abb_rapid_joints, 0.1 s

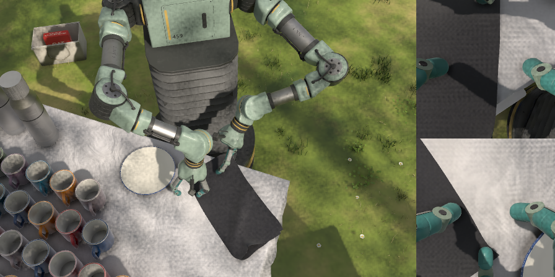R joints 91 11 -117 84 -118 86 -2, 534 -80 19, 7 -19 -98, -63 -77 10, 60, tips 0 -38 147, 33 19 147, -33 19 147. L joints 70 39 -105 120 -156 48 -32, 437 25 3, 31 -57 -76, -58 -75 32, 87, tips 0 52 147, 45 -26 147, -45 -26 147. Torso joints 277. Camera 1193 -54 1278, -56 4 -83, 15 99 -5
T_ROB_R: MoveAbsJ [91.5,11.4,-117.3,83.7,-118.1,85.9,-2.3], vmax, fine, tool0;
T_ROB_R: g_MoveTo 59.9;
T_ROB_R: Set_thumb [0.0,-37.8,146.8];
T_ROB_R: Set_index [32.6,18.6,146.7];
T_ROB_R: Set_middle [-33.3,19.4,146.5];
T_ROB_L: MoveAbsJ [70.4,38.6,-105.3,120.3,-156.3,47.5,-32.3], vmax, fine, tool0;
T_ROB_L: g_MoveTo 87.4;
T_ROB_L: Set_thumb [0.0,51.5,146.9];
T_ROB_L: Set_index [44.9,-25.9,147.0];
T_ROB_L: Set_middle [-44.8,-25.9,146.7];
Set_torso [277.0];

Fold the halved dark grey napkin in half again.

T_ROB_R: MoveAbsJ [91.3,11.5,-117.6,83.9,-118.5,85.8,-1.8], vmax, fine, tool0;
T_ROB_R: g_MoveTo 60.8;
T_ROB_R: Set_thumb [0.0,-37.5,146.7];
T_ROB_R: Set_index [32.7,18.7,146.7];
T_ROB_R: Set_middle [-33.3,20.4,147.5];
T_ROB_L: MoveAbsJ [70.5,38.4,-105.2,120.0,-155.9,47.4,-32.4], vmax, fine, tool0;
T_ROB_L: g_MoveTo 80.2;
T_ROB_L: Set_thumb [0.0,47.9,146.4];
T_ROB_L: Set_index [40.2,-23.2,146.5];
T_ROB_L: Set_middle [-40.1,-22.6,146.2];
